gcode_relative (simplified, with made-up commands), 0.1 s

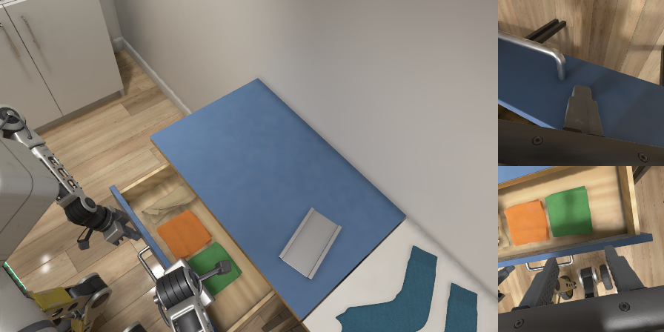R 349 -219 942, 27 5 -96, -11 -99 -8, 59. L 348 62 730, 35 -43 -83, 29 90 -34, 0. Base. Camera 235 -361 1789, 45 28 -85, 67 -73 11

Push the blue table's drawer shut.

T2 G91 G1 X3.7 Y-0.3 Z0.0
